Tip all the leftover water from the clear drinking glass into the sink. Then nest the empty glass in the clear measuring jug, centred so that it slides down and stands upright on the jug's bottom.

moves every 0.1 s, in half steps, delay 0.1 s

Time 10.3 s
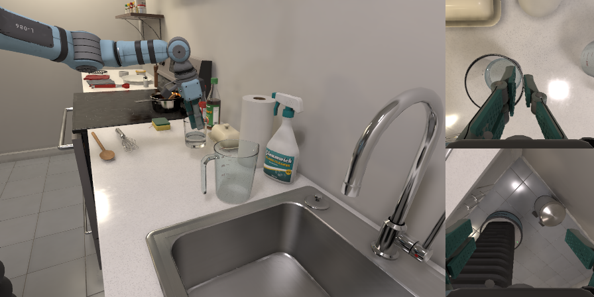C524 R470551222501600499470499405120e416512240 L483565446522597513542503409011e413516424

L519408438490518490500
L523410418490522490500
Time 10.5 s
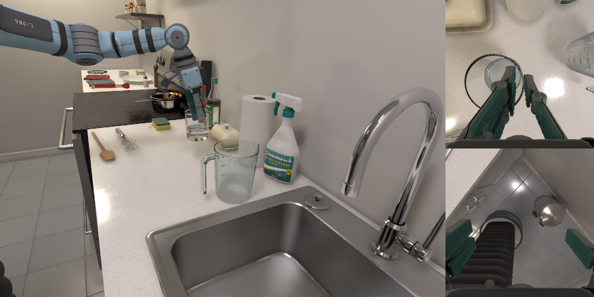C524 R470551222501600499470499405120e416512240 L486554439526596507535497406011e413510426

L529420403491524492500
L535434397493524493500
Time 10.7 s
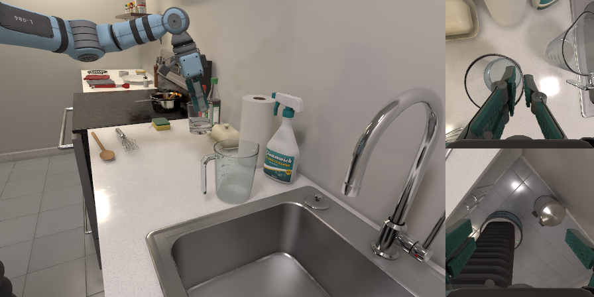C524 R470551222501600499470499405120e416512240 L488545430529596502527494404011e415510424

L539446391493524493500
L539458391493524493500
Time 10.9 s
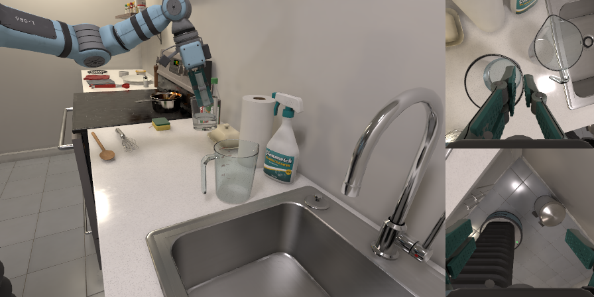C524 R470551222501600499470499405120e416512240 L491541422530595499521492403011e418512422

L540468386493524493500
L539478381491524492500
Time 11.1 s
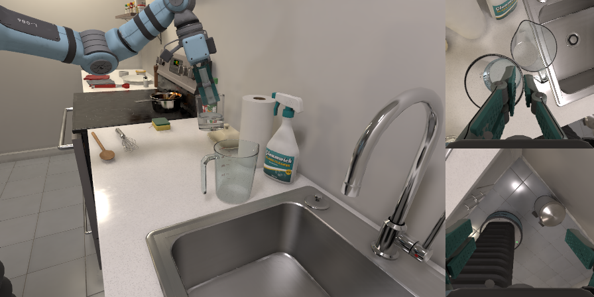C524 R470551222501600499470499405120e416512240 L495537410532595495513490401011e425515416

L539484381491524492500
L541490382494522491500
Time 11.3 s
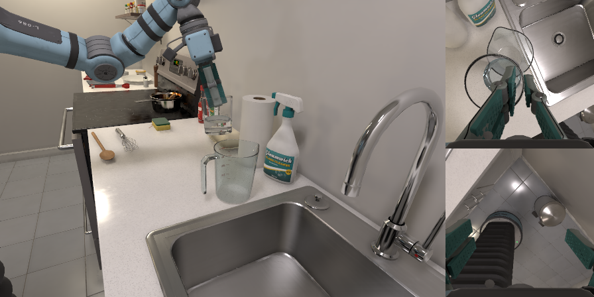C524 R470551222501600499470499405120e416512240 L500535395534593488502486401011e434519404

L543496382494522491500
L544504380494524491500
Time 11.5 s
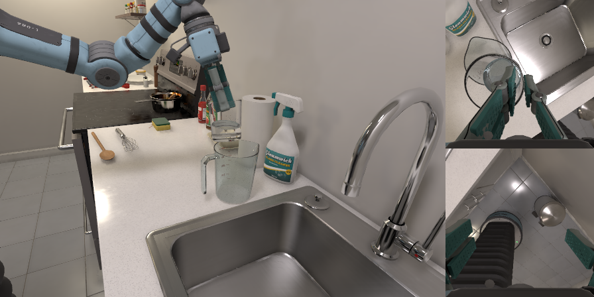C524 R470551222501600499470499405120e416512240 L504535386535592485496485401011e437520400

L543512386495524494500
L542518388496522492500
